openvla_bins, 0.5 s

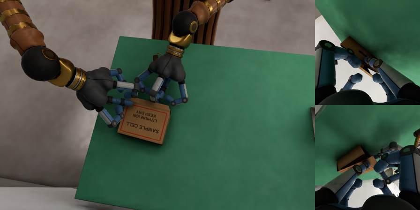R -97 -8 685, 64 32 70, 77 -25 -59, 15, tips 0 0 179, 34 0 133, 0 35 132, -34 0 132. L -6 -2 730, -33 90 29, 28 -20 94, 14, tips 0 0 178, 34 0 132, 0 -34 132, -34 0 132. Base. Camera 708, -3 -38 -93

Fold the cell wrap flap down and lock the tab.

126 127 131 128 128 128 21 128 128 128 128 128 128 128 128 128 128 128 128 121 127 128 128 128 128 18 128 128 128 128 128 128 128 128 128 128 128 128 128 128 128
